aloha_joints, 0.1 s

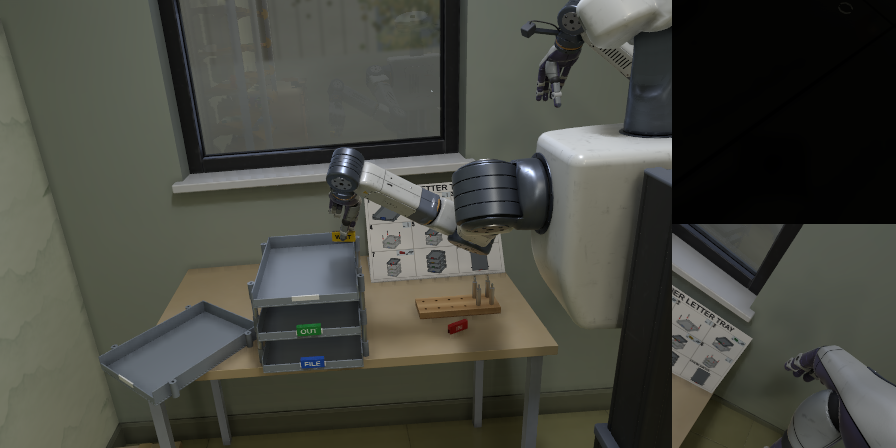R joints 95 12 -50 81 51 -112 50, 609 -47 553, 0 0 -100, 100 0 0, 96, tips 15 -12 123, 21 106 124, 4 106 125, -13 107 122, -28 104 102. L joints 57 -10 64 125 -24 -115 -94, 438 473 296, 8 26 -96, -98 18 -3, 7, tips 15 -36 124, 24 -58 125, 6 -58 125, -10 -42 56, -22 -42 51. Torso joints 755. Base. Camera -699 406 761, 93 7 -36, 5 -100 -8
[1.001, -0.182, 1.124, 2.178, -0.421, -2.007, -1.634, 0.08, 0.015, -0.036, 0.124, 0.024, -0.058, 0.125, 0.006, -0.058, 0.125, -0.010, -0.042, 0.056, -0.022, -0.042, 0.051, 1.662, 0.213, -0.878, 1.411, 0.897, -1.951, 0.868, 1.00, 0.015, -0.012, 0.123, 0.021, 0.106, 0.124, 0.004, 0.106, 0.125, -0.013, 0.107, 0.122, -0.028, 0.104, 0.102, 0.755, 0.000, 0.000, 0.000]

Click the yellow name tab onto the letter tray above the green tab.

[1.001, -0.183, 1.122, 2.180, -0.423, -2.007, -1.634, 0.00, 0.017, -0.050, 0.119, 0.022, -0.050, 0.122, 0.006, -0.051, 0.122, -0.011, -0.043, 0.056, -0.022, -0.042, 0.051, 1.661, 0.216, -0.877, 1.416, 0.897, -1.951, 0.869, 1.00, 0.015, -0.012, 0.123, 0.021, 0.106, 0.124, 0.004, 0.106, 0.125, -0.013, 0.107, 0.122, -0.028, 0.104, 0.102, 0.755, 0.000, 0.000, 0.109]
